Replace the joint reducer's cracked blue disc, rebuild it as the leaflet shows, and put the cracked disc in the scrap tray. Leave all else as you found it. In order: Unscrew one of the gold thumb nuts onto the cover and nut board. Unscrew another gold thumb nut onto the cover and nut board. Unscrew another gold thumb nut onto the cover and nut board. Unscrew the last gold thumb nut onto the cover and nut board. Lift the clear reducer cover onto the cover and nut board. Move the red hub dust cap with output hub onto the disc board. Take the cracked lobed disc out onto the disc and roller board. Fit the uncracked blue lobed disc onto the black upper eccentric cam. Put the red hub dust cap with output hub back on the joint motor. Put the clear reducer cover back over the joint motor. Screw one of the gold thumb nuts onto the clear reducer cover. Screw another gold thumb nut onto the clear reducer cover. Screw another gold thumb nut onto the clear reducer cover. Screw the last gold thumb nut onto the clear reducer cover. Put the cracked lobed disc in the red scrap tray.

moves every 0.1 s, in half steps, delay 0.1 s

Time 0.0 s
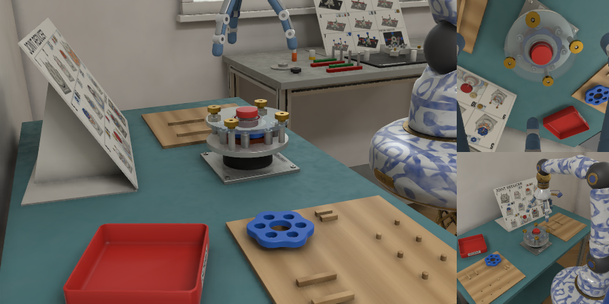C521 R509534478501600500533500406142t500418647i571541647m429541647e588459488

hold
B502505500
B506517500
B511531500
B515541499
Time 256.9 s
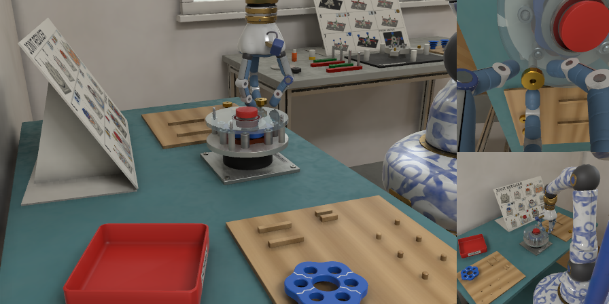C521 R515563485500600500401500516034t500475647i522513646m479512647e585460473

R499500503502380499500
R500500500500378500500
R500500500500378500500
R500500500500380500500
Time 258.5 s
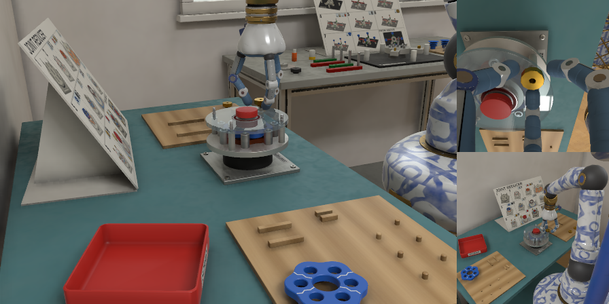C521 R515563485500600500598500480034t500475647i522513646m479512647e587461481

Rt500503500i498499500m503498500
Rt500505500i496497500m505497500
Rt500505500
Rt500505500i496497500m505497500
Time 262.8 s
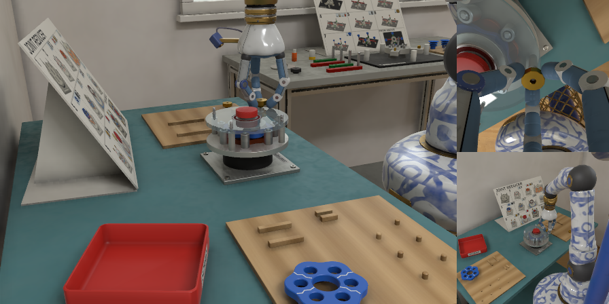C521 R515563485500600500576500565022t500481646i517510646m483509647e584460470

R500500500500448500500t500498500i502501500m498501500
R500500500500408500500t500495500i504503500m495503500
R500500500501388502500i505503500
R500500500503382501500i502501500m497502499
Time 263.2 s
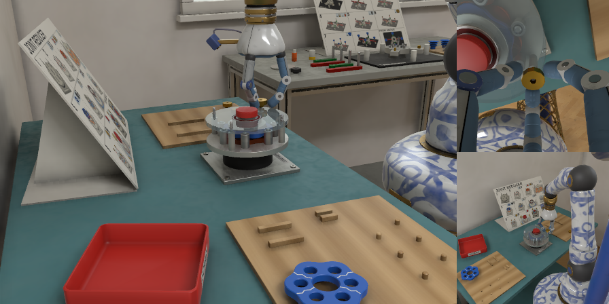C521 R515563485500600500547500588028t500478647i519511647m481511647e584460471

R500498500502380499500
R500498500500380500500
R500500500500380500500
R501500502502378499500
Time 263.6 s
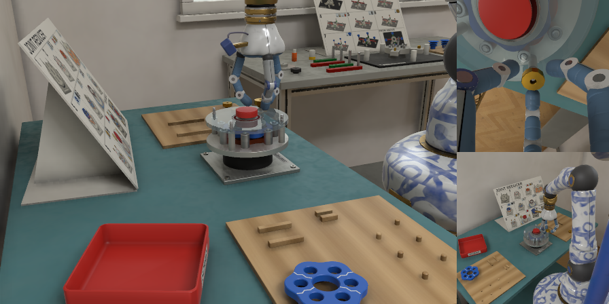C521 R515563485500600500462500592034t500475647i521512647m478512646e585460472

R501500502502378499500
R500500500500380500500m501500500
R500500500500380500500
R500500500502378499500e502500515
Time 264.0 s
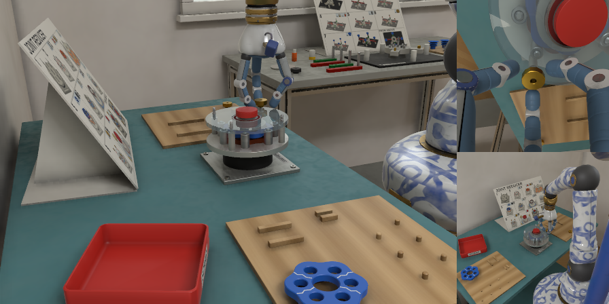C521 R515563485500600500404500527034t500475647i521512646m478513646e585460473

R500500500502380499500
R500500500500380500500
R500500500500378500500
R500500500502378499500
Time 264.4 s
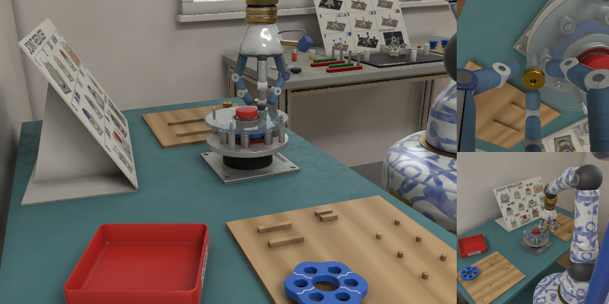C521 R515563485500600500419500442034t500475647i521512646m479513646e586460475

R500498500502380499500
R500498500500382500500
R500500500500380500500
R500500500501378502500
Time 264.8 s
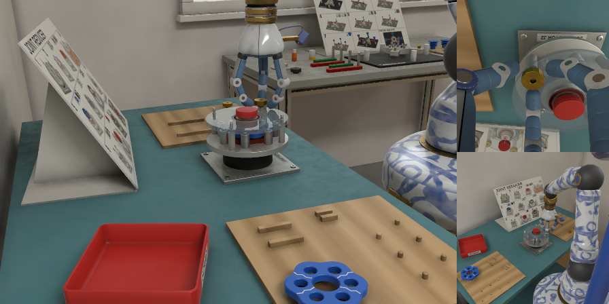C521 R515563485500600500495500400034t500475647i521512646m479513646e586460477

R500500500501380502500
R500498500502380499500
R500500500502382499500
R500500500500392500500
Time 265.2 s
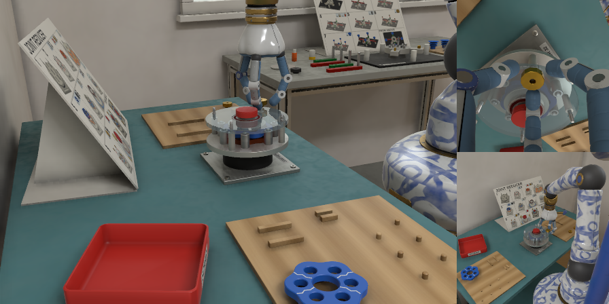C521 R515563485500600500575500434034t500475647i521512646m479513646e586461479

R501500502500432500500
hold
hold
hold
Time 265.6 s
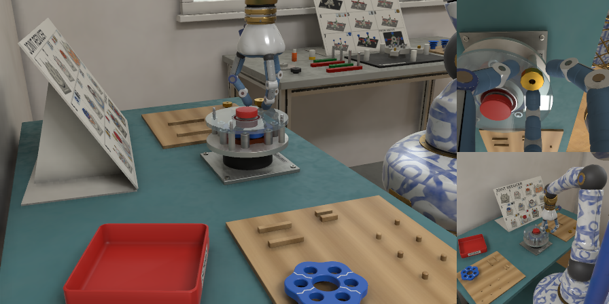C521 R515563486501600500598499480034t500475647i521512646m479513646e586461480

Rt500505500i496498500m503498500
hold
Rt500505500i496498500m504498500
Rt500505500i496498500m504498500
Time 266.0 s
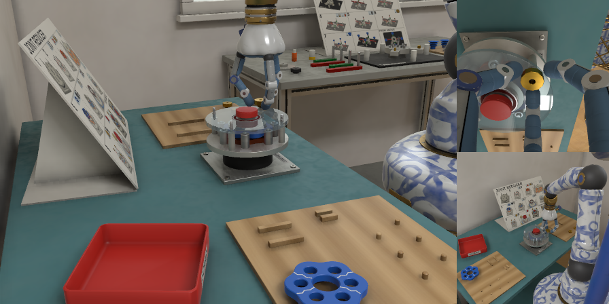C521 R515563486501600500598499480027t500479647i518511647m481511646e586461480

Rt500501500i496498500m504498500
Ri496497500m499500500
Rt500504498i496498498m504497498
Rt500510496i491495495m509494495
Rt500510496i490494494m511494495
hold
R499498498500526500500
